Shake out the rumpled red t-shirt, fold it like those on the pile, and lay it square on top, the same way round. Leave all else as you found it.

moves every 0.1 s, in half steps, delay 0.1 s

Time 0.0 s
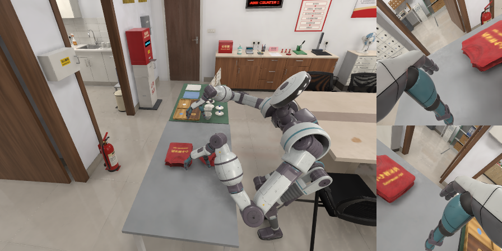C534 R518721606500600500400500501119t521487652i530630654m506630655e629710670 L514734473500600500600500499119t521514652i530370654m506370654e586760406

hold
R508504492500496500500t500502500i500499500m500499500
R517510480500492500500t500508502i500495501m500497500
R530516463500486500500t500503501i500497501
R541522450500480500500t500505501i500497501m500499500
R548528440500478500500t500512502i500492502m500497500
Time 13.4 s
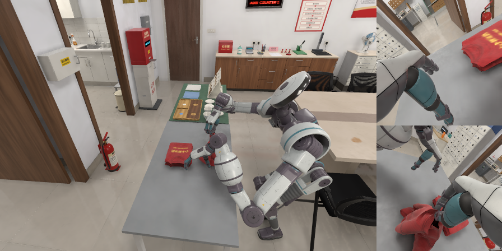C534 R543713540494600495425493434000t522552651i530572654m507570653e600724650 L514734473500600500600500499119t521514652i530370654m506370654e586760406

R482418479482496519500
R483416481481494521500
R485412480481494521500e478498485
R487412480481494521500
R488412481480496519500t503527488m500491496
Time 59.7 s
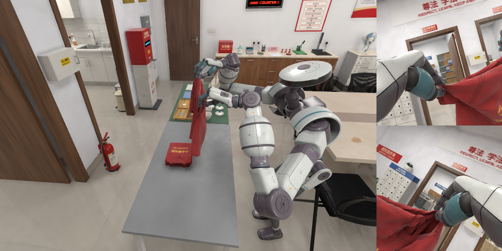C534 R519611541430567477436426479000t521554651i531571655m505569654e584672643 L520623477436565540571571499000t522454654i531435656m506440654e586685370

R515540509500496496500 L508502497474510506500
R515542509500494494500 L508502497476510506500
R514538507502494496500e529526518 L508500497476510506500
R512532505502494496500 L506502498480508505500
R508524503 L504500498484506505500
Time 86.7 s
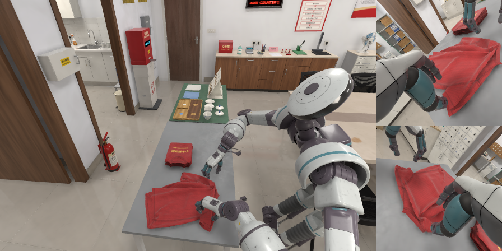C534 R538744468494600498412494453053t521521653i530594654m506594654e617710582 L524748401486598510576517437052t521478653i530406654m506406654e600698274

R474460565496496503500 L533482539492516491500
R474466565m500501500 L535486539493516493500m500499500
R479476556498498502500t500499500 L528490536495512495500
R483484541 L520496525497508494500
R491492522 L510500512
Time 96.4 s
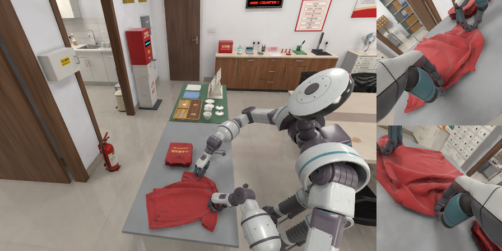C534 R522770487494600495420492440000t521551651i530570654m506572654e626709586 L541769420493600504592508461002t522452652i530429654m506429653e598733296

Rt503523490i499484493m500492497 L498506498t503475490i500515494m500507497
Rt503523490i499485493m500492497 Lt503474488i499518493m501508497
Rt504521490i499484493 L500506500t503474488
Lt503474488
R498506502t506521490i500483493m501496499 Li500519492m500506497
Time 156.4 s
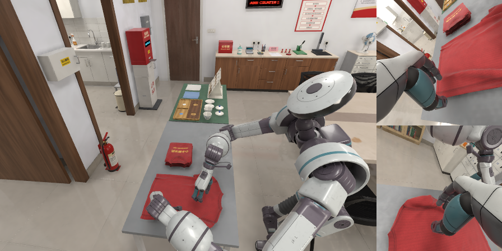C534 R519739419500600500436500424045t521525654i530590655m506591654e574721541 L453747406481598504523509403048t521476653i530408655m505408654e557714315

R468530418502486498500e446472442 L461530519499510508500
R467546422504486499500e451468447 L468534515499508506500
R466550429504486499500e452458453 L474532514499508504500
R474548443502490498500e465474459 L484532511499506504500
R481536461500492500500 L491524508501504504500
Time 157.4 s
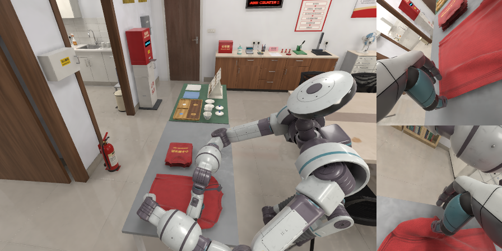C534 R508753393502600505450505414045t521525654i530590655m506591654e558713519 L441758412475597505512509401047t521476653i530408655m505408654e551717327

R500506500 L500504498
R500514502 L498508498
R500522502e499490508 L496514501
R499530504e494478513 L494518501
R499532504e496486511 L494522501
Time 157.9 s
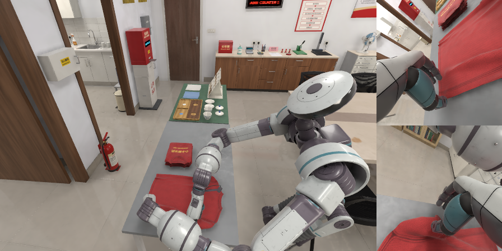C534 R508756393502600505450505414045t521525654i530590655m506591654e558713520 L441760412475597505512509401047t521476653i530408655m505408654e551717328

R503536504500500498500 L494524499
R501532504 L494520501
R501528504 L494516499
R501526504e505504505 L496516501
R500518502498500500500e499494506 L496512501
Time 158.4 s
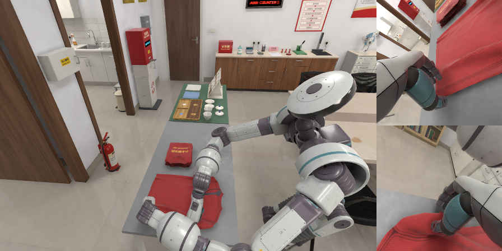C534 R508764394503600505450505414045t521525654i530590655m506591654e558713521 L439765412475597505512509401047t521476653i530408655m505408654e551719330

R500508500e499492504 L498506500
R502504500
hold
hold
hold
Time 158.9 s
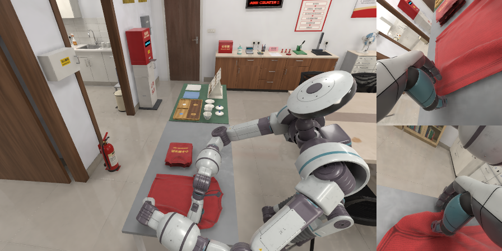C534 R509767394502600504450505414045t521525654i530590655m506591654e559712522 L439767412475597505512509401047t521476653i530408655m505408654e551719331

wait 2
R500502500 L498502500
R500504500 L498504500
R500506500 L498506500
R500506500 L498506500
R500506500 L498506500
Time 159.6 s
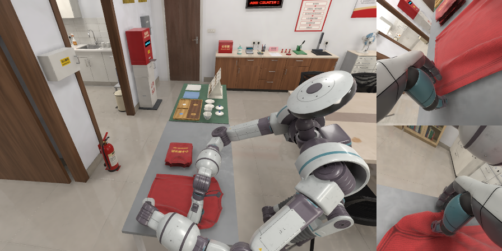C534 R508768394502600504450505414045t521525654i530590655m506591654e559713522 L438768412475597505512509401047t521476653i530408655m505408654e551719331

R500506500 L500506500
R500506500 L500506500
R500508500 L498506500
R500508500 L498506500t501499500
R500508502
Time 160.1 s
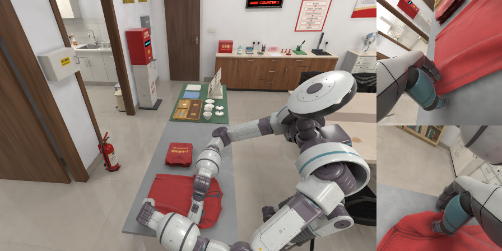C534 R509769394502600504450505414044t521525653i530590655m506591654e559713522 L438769412475597505512509401047t521476653i530408655m505408654e551720332

R500506502
R500508502
hold
R498506500 L498508502
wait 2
Rt501501499
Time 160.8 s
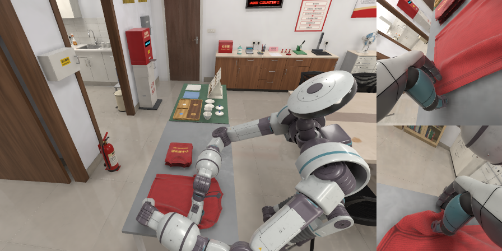C534 R509769394502600504450504413044t521526653i530590655m506591654e559714522 L438769412475597505513508401047t521476653i530408655m505408654e551720332

hold
Rt501502500i500498500m500498500 Lt501498500i500502500m500502500
Rt500504500i500497500 Lt501497500m500501500
R500508502t501515498i500490498m500495499 Lt501487498i500508499m500504499
Rt502525494i500483496m500492498 Lt502477495i500514497m500507498
Rt502527492i500481495m500490497 Lt502476495i500514497m501508498
Rt501517495i500488497m500492498 Lt502480495i500513497m501508498
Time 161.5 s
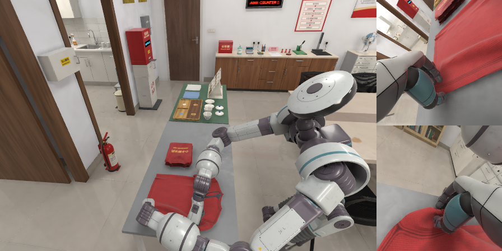C534 R509770394502600504450504414016t523544650i530577652m506584653e559714522 L438769412475597505512508401024t522461650i530419653m506414653e551720332

Rt500502500i500497500m500496500 Lt499514504i500491503m500498502
R500502500t499495503i500501502m500499501 L500504498i500486503
R500506500t499493504i500502502 L500506498i500485503
Rt499493503i500503502m500500501 Lt500512502
Rt499494502 Lt500511502i500501500m500499500
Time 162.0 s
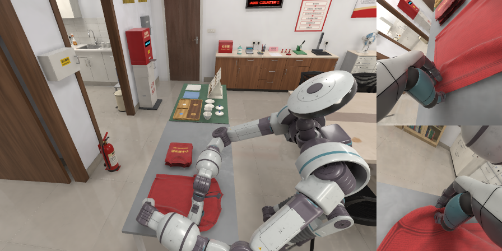C534 R509770394502600504450504414008t522547650i530572652m506579653e559714522 L438769413474597505512509401031t521464652i530411655m506414655e551720332

Rt500494502m500499501 Lt501511502
Lt501506502i500503500m500502500
Rt500494502i500505502m500501501 L497512496t501502501m500501500
Rt500491502i500507502m500504501 Lt501496499i500504499m500502499
Rt500489502i500509502m500506501 L499510496t501503501i500502500m500501500
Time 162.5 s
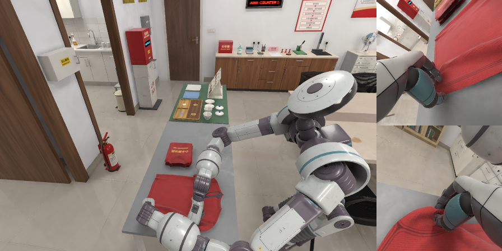C534 R509770394502600504450504413013t522543652i530574653m506578654e559714522 L438769412474597505512509401031t521466653i530413655m506415655e550720332

Rt500490501i500510501 Lt501505501i500502500
R498508500t500491501i500510501m500504501
Rt500492501i500510501m500504501 L498510500t502507501
Ri500508501 Lt502507501
R498508500t500500501i500503501m500500501 Lt502503501i500502500m500502500
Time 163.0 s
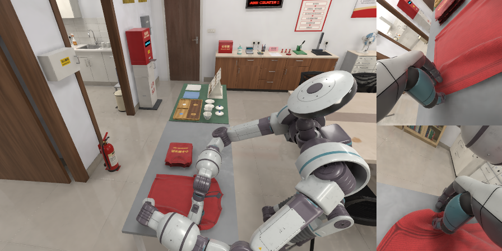C534 R509770394502600504450504413031t521532653i530582654m506583654e559714522 L438769413474597505512509401030t520466653i530416655m506416655e551720332

Rt500506499i500500501m500499500 Lt501499500i500503499
Rt501515497i500493499m500496499 Lt502492499i500507499m500503499
R498508500t502524493i500488496m500493497 Lt502484496i500511497m500505498
Rt502524492i500485495m500492497 Lt502483496i500511497m500506498
Rt502521492i500486495m500492497 Lt503478493i500514496m500508498
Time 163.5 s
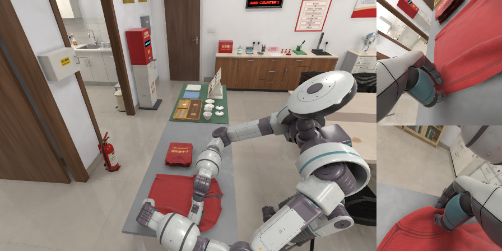C534 R509770394502600504450504413008t523548650i530575652m506578653e559714522 L438769412475597505512508401014t521457651i530425653m506420653e551720332

Rt501512496i500492498m500495499 L500504500t502486495m500506498
R500504500t501509498i500493499 L500504498t501494499i500505499m500504500
R500506500t500505499i499495499m500498500 L500506498t500499501i500503500m500501501
Rt500501500i499497500m500499501 Lt500502502i500501501m500499502
R500508500t500498501i500499500 L498510500t500504502
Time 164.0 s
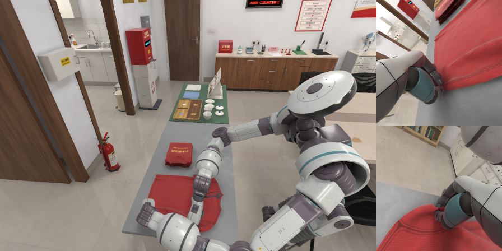C534 R509770394502600504450504414000t523553649i530572652m506574652e559714522 L438770412475597506512509401000t522448650i530429653m506427653e551720332

Rt500496502i500501501m500500501 Lt500504502i500500501m500500501
Rt499495502i500502501 Lt500504502i500499501
Rt499494502m500501501 L499510496t500504501i500498501
Ri500503502 Lt500504501
Rt500494502m500502501 Lt500506501i500496501m500499500
Rt500492502i500504502 Lt500507502i500494501m500497501
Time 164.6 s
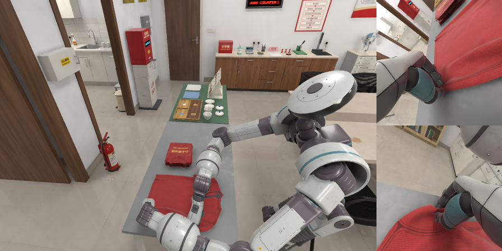C534 R509770394502600504450504414004t522548651i529572653m506574653e559714522 L438769412474597506512509401004t522452651i530430653m506426654e551720333

R500508500t500492502i500505502m500503501 L498510498t500509502i500493501m500496501
Rt499492502i500506502 Lt500509502i500493501
Rt499493502i501506502 Lt500510502i500495501
R498508500t500497501i501503501m500499500 Lt500506502i500499501m500502500
Rt500502500i501500500 Lt500501501i500501500m500502499
Rt501508498i500496499m500497499 Lt501494499i500505498m500504498
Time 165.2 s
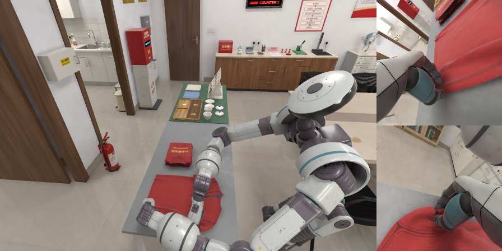C534 R509770394502600504450504414013t521541653i530573654m506577654e559714522 L438769413474597506512509401013t521456652i530423654m506423655e551720333

Rt501512497i499494498m500497499 Lt502488497i500510497m500505498
Rt501513496i499492497m500496498 L500510498t502487496i500510497m500505498
Rt502518494i499489496m500494498 Lt503480492i500513495m500507497
Rt503522491i500486494m500493497 Lt503478490i500515494m500507497
Rt503524490i500484494m500493498 Lt503478490m501506498
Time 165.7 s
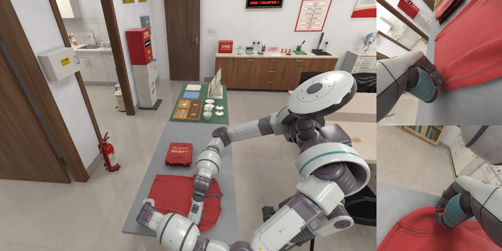C534 R509770394502600504450505414001t522550651i529569653m506572653e559714522 L438769412475597506512509401000t522448650i530429653m506430652e551720332

Rt503525489i500483493m501493497 L498510498t503478490i499516494
Ri499482493 Lt503478490i499517494m500504499
R500508500m501493498 Lt503477490
Rt503525489 Li499518493m500505498
Ri499481492m500493497 L500510500t503476489
Rt504526488
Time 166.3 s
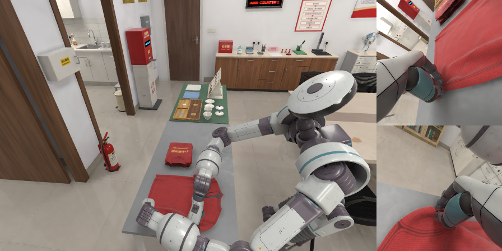C534 R509770394502600504450504413000t521551651i530569653m506569653e559714522 L438769412475597506512509401000t522446650i530430653m506434651e551720333

Rm500493496 Li499519493
Rm500493497
hold
Lt503475488i499519492m500505498
L498512498
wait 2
R500496502500502500500i499480492 L498504498498500498500
R502484502500504500500 L498496500
R503464504498506502500t504527488m501493497 L498484502
R507450505497508505500 L499474506496500501500t503477490i500517493m501504499
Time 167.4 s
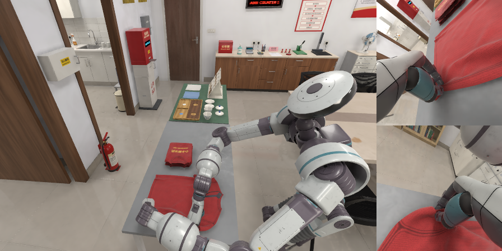C534 R509769395502600504449504414000t520551651i528569654m506568653e559714523 L438769412475597505512509401000t521447651i529430654m506435651e550720333

R510448509497508505500 L501468508t503483494i500513495m501502500
R512454512496508503500 L502472514498500498500t502490497i500509497m500500501
R511460518496512503500m500492496 L503476516498500498500t501491497i500508497
R510462525496514501500 L501476520496500499500i500509497
R512464535498516500500 L502476524
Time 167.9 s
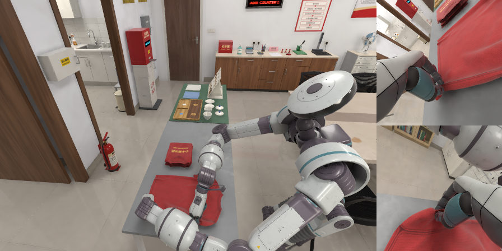C534 R511756397499600500442500418000t520551651i527569654m506568653e560711528 L438762415476597503512506401000t522447651i530430654m506434653e548717333

R513464542498516502500 L505476530496498499500
R516470548498514502500t505528488 L508480533496498499500
R514476550498514500500 L506482534496498501500
R512486551500516500500i502479491 L506490534496500501500
R512494549500516500500e528508536 L505496532496500499500
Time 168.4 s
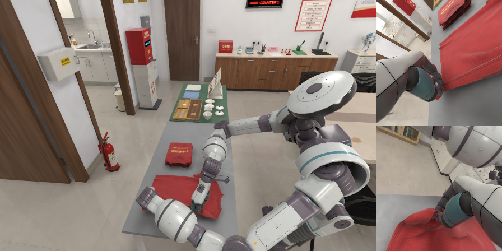C534 R514748408498600498432497427000t520551651i527569654m505568653e565709538 L439756422476597499514502401000t522447651i530430654m506434653e545715336

R512502547500514500500 L506500534496498499500
R512510551500514500500 L503504532494496499500
R511514551502512500500t505527488i495482492 L504504534
R511518551502512500500m501491496 L506506534494498501500
R510522549500514500500 L508510533494498501500
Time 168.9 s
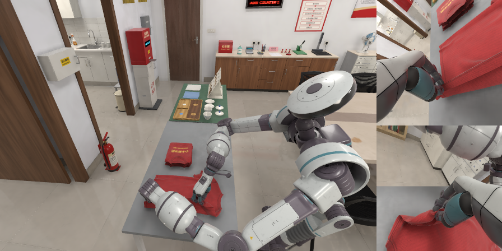C534 R517748421497600498423496437000t520552651i533566654m505569653e572711548 L440756431477597495515498401000t522447651i530430654m506434653e543714342

R512522547500514500500i498481491 L505510532494498499500
R510524545500512500500i499480491m501490496 L505512530496498499500
R508526545502510500500 L505516530496498499500e493496519
R509530541502508500500 L505524528496500499500
R508532537500508500500t505528487i494483492 L502522526496500501500
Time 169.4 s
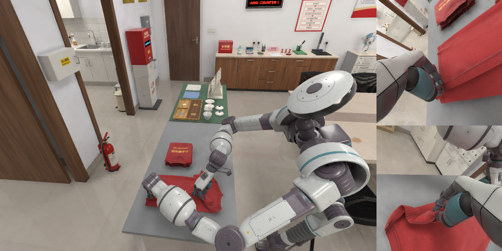C534 R519754434497600499416496446000t520552651i535565653m505569654e582713557 L442759438478597489517493402000t522447651i530430654m506434653e541714347

R507532531500508500500 L503522520
R504524524 L502514514498500500500
R502512510i497482491 L501506508
hold
Ri500481491
